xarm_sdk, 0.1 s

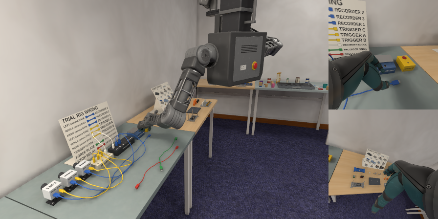R 399 -352 622, 0 0 -100, 100 0 0, 96, tips 15 -12 123, 21 106 124, 4 106 125, -13 107 122. L 507 302 87, 36 -49 -79, -83 -56 -3, 18, tips 15 -24 124, 15 -70 125, 7 -44 74, -10 -40 66. Base. Camera -694 1004 681, 77 -56 -30, -60 -80 -4
right.set_servo_cartesian([398.7, -352.2, 621.9, -180.0, 0.0, 90.0])
right.set_gripper_position(850)
right.move_thumb(14.9, -12.1, 123.1)
right.move_index(21.1, 105.7, 124.2)
right.move_middle(3.9, 106.3, 125.3)
right.move_ring(-12.5, 106.7, 121.6)
left.set_servo_cartesian([507.3, 301.8, 86.5, -177.9, -37.5, -57.4])
left.set_gripper_position(158)
left.move_thumb(15.3, -23.8, 123.8)
left.move_index(15.2, -69.9, 125.4)
left.move_middle(6.6, -43.6, 73.8)
left.move_ring(-10.2, -40.5, 65.5)
base.move(0.0, 0.0, 0.0)

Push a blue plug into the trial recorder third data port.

right.set_servo_cartesian([398.7, -352.3, 621.9, -180.0, 0.0, 90.0])
left.set_servo_cartesian([516.0, 295.2, 60.5, -177.5, -39.9, -57.5])
left.set_gripper_position(156)
left.move_thumb(15.5, -23.6, 123.8)
left.move_index(15.2, -69.7, 125.4)
left.move_middle(6.6, -43.7, 74.0)
left.move_ring(-10.2, -40.5, 65.6)
